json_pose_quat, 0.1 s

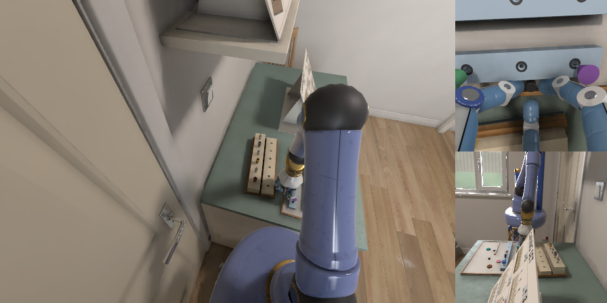R 421 34 23, -5 -6 -100, -84 54 1, 19, tips 0 -17 147, 16 9 146, -15 9 146. Base. Camera 11 172 781, 57 17 -80, 28 -96 0
{"arm": {"position": [0.421, 0.034, 0.023], "rotation": [0.036, 0.479, -0.877, 0.015], "gripper": 0.019, "thumb": [0.000, -0.017, 0.147], "index": [0.016, 0.009, 0.146], "middle": [-0.015, 0.009, 0.146]}, "base": [0.000, 0.000, 0.000]}

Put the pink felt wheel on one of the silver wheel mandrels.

{"arm": {"position": [0.421, 0.035, 0.022], "rotation": [0.036, 0.479, -0.877, 0.014], "gripper": 0.012, "thumb": [0.000, -0.014, 0.147], "index": [0.014, 0.007, 0.147], "middle": [-0.012, 0.007, 0.147]}}
